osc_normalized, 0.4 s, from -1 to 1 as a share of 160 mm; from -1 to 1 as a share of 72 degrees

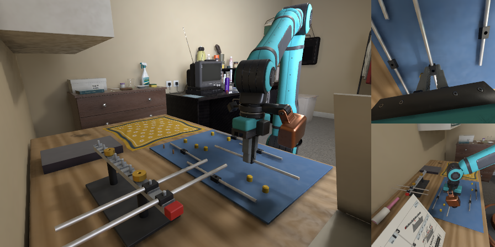R 599 21 53, 0 0 -100, -97 24 0, 15. Base. Camera 1112 200 303, -75 -60 -27, -62 79 -3

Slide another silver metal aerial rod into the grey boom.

[0.074, -0.045, 0.416, 0.000, -0.001, -0.163, 1.00, 0.000, 0.000, 0.000]
